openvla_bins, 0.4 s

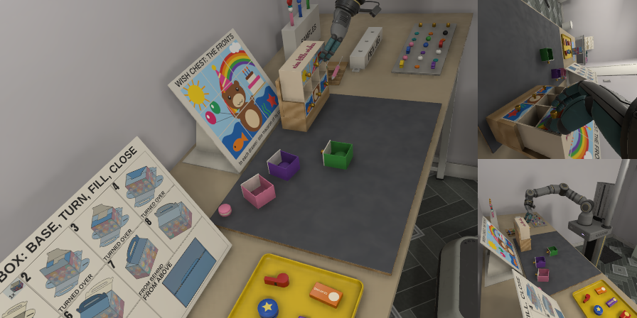R 236 -285 1136, -34 62 71, -31 64 -71, 24, tips 13 21 104, 18 58 105, 3 58 105. Base. Camera 677, -19 -77 -61

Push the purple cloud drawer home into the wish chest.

126 127 129 128 128 128 77 128 128 128 128 128 128 128 128 128 128 128 128
